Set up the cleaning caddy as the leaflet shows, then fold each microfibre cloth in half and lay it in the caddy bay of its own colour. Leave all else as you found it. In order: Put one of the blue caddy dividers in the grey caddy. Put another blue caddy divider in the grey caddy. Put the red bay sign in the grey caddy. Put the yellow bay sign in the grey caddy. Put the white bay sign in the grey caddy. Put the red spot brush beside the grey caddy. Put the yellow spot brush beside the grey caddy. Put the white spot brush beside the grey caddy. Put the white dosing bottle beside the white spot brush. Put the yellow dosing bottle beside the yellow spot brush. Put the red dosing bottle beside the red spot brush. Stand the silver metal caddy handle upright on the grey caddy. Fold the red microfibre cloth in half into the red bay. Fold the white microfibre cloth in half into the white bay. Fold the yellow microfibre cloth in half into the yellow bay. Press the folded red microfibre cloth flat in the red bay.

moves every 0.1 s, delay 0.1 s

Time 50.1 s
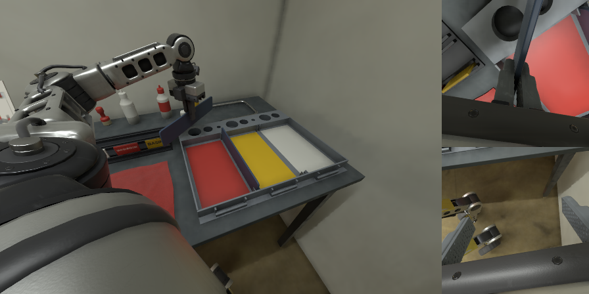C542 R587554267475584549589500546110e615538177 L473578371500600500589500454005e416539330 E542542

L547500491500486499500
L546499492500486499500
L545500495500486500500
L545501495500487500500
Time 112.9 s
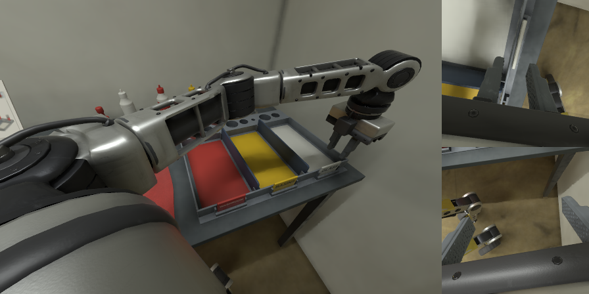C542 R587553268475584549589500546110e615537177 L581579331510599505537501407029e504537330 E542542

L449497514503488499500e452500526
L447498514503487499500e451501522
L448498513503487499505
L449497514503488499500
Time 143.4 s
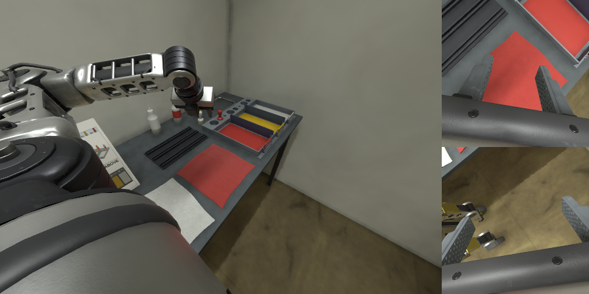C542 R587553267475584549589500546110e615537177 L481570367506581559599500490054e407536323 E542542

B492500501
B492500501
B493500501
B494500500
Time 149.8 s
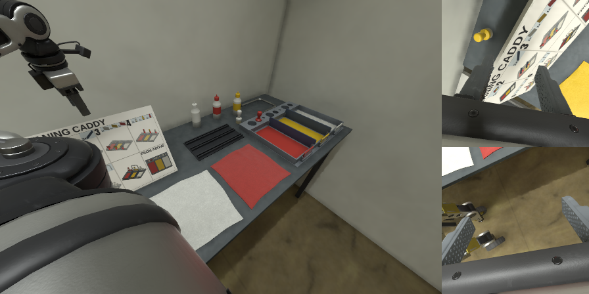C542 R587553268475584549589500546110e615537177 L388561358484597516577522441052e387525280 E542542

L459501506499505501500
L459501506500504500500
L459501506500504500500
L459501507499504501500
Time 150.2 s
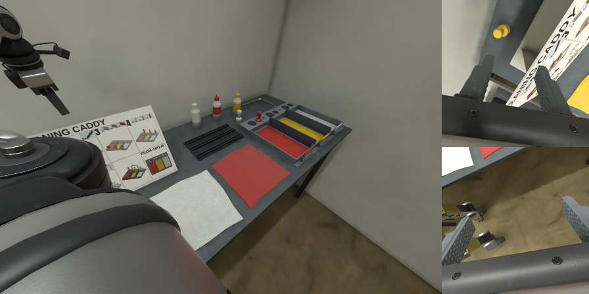C542 R587553268475584549589500546110e615537177 L372562360485598515573522436052e387525282 E542542

L459501509499504501500
L458501510499504501500
L460501508499504501500
L469502505499504501500
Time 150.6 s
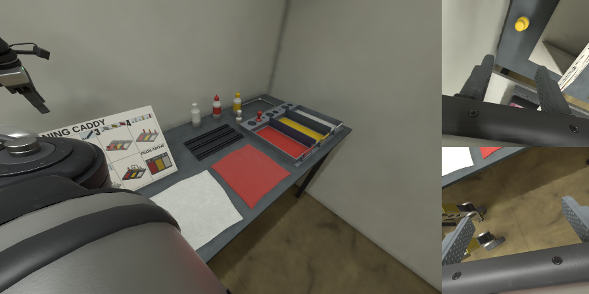C542 R587553268475584549589500546110e615537177 L352562363486598515569520430052e389525290 E542542

L481501502
L491500501
hold
hold
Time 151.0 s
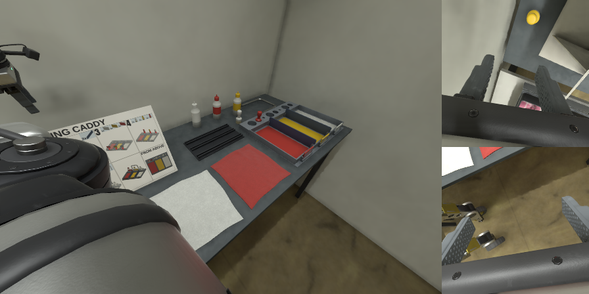C542 R587553268475584549589500546110e615537177 L344563364486598514567520428052e391525298 E542542

hold
L501506502
L502514504
L503524506499500499500
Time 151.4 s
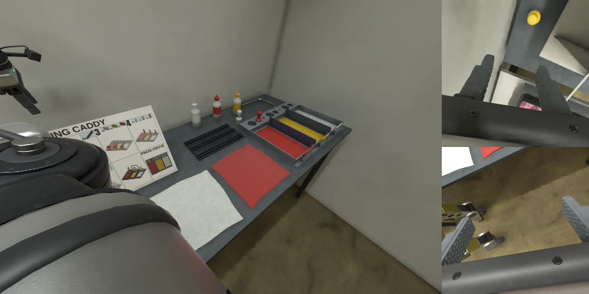C542 R587553268475584549589500546110e615537177 L345564365485598514567521428052e391525298 E542542

L503530506
L503533506499500499500
L503533505499500499500
L503533505
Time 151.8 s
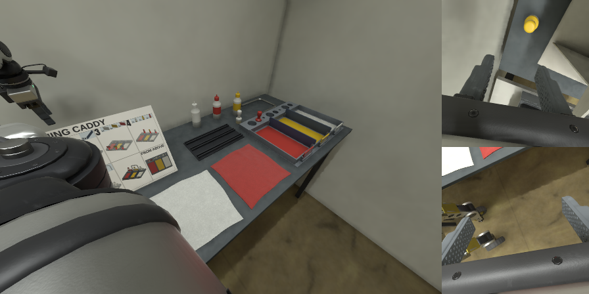C542 R587553268475584549589500546110e615537177 L346577367486598513567519428052e391530299 E542542

L502532505
L502532504
L502532503
L502532504
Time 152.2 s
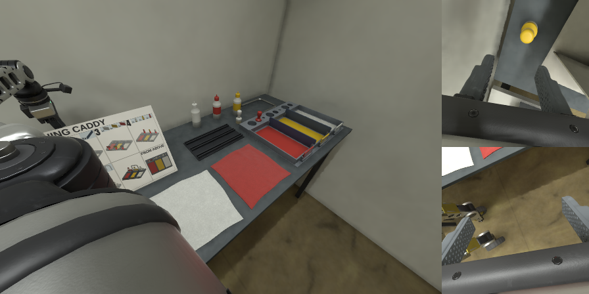C542 R587553268475584549589500546110e615537177 L347590369487598512567518428052e392535300 E542542

L501530505
L500523503
L500515501
L499507500
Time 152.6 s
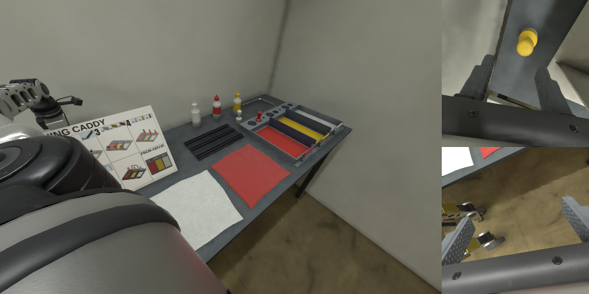C542 R587553267475584549589500546110e615537177 L347602371487598512567518428052e393539303 E542542

L500502500
hold
hold
L500501500499500500503
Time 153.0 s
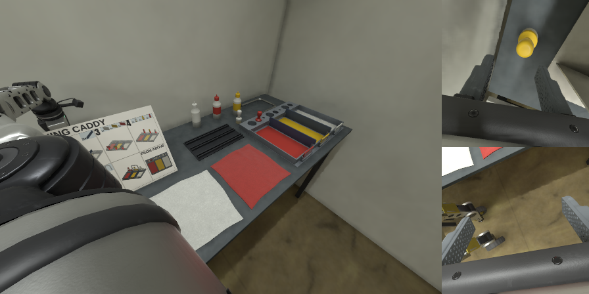C542 R587553268475584549589500546110e615537177 L347604371487598513567518428052e393539304 E542542

L501503500
L502505500500500500494
L501506499
L500505499
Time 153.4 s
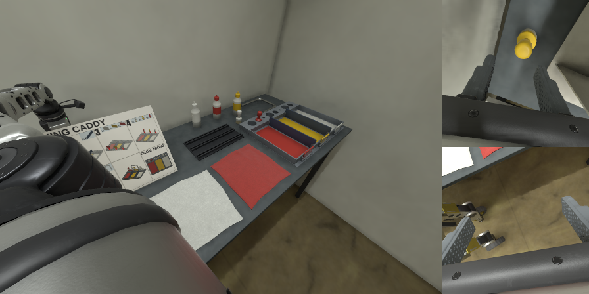C542 R587553268475584549589500546110e615537177 L347606370487598512567518428049e393540304 E542542

L500505500
L500505500
L501506500
L501506499500501500503
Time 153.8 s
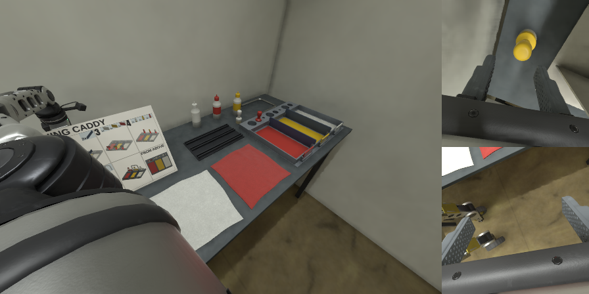C542 R587553268475584549589500546110e615537177 L347608370487598512567518428049e393540304 E542542

L500506499
L500506499499500500497
L501505500
L501505499
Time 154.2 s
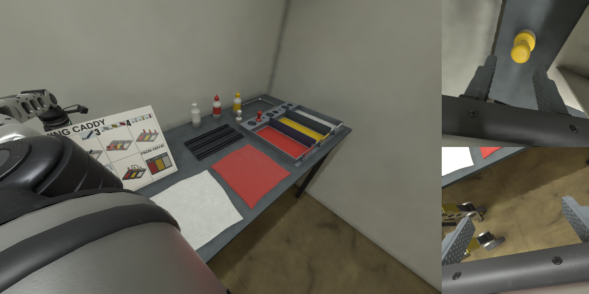C542 R587553268475584549589500546110e615537177 L348611370487598511567517427046e394541305 E542542

L500505498
L500506499
L500506500
L500506500
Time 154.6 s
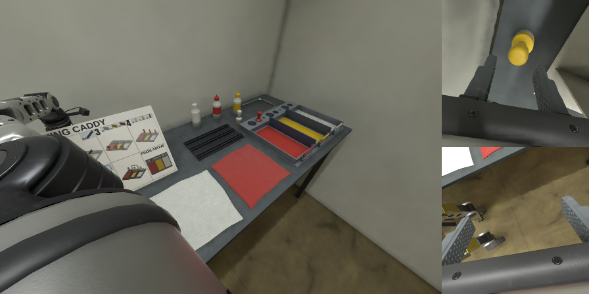C542 R587553268475584549589500546110e615537177 L348613370487598511567517428046e394542305 E542542

L499506499
L500506500500500499503
L500506500
L500506500500500500495
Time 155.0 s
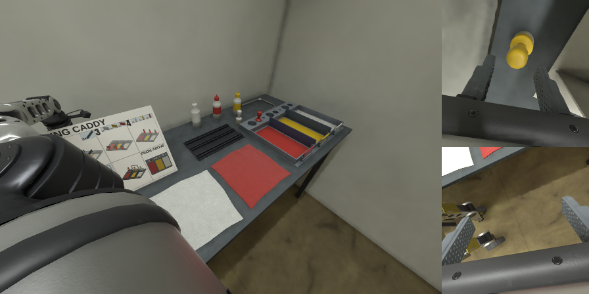C542 R587553268475584549589500546110e615537177 L348616370488599511567517428049e395543306 E542542

L501506500
L501506501
L501506500
L500506500
